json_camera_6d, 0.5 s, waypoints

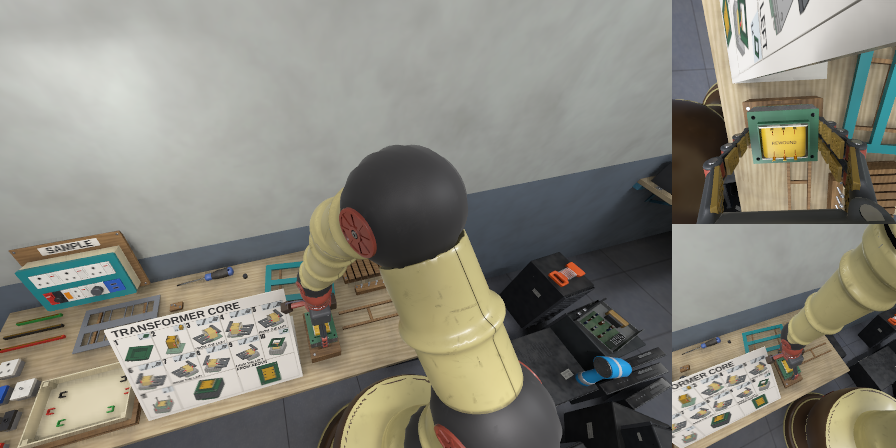R -47 305 838, 0 66 76, -25 -73 63, 96. Base. Camera 1681, 0 -66 -75
{"arm": {"position": [-0.047, 0.305, 0.838], "rotation": [-0.968, 0.191, -0.164, -0.252, -0.731, 0.635], "gripper": 0.096}, "base": [0.000, 0.000, 0.000]}

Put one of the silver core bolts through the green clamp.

{"arm": {"position": [-0.047, 0.305, 0.838], "rotation": [-0.968, 0.191, -0.165, -0.252, -0.730, 0.635], "gripper": 0.111}, "base": [0.000, 0.000, 0.000]}
